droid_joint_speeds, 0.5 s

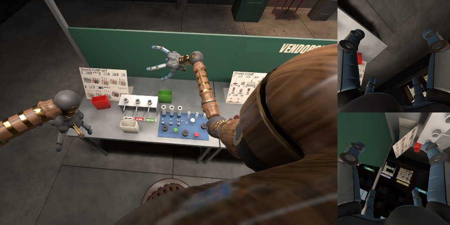R joints 47 25 -29 86 63 -68 -125, 838 -358 1264, 71 54 -46, -44 84 32, 195, tips 0 -110 179, 109 0 179, 0 109 179, -109 0 179. L joints 47 75 -107 117 47 -105 44, 630 279 1265, 24 46 -85, -88 47 0, 195, tips 0 110 179, 110 0 179, 0 -110 179, -110 0 179. Torso joints 726. Base. Camera 98 -33 1955, 45 -25 -86, -48 -88 0

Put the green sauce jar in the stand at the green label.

[0.39, 0.32, -0.54, -0.14, 0.19, -0.04, -0.11, 0.00, 0.000, 0.000, 0.000, 0.000, 0.000, 0.000, 0.000, 0.000, 0.000, 0.000, 0.000, 0.000, 0.00, 0.00, 0.00, 0.00, 0.00, 0.00, 0.00, 0.00, 0.000, 0.000, 0.000, 0.000, 0.000, 0.000, 0.000, 0.000, 0.000, 0.000, 0.000, 0.000, 0.000, 0.000, 0.000, 0.000]
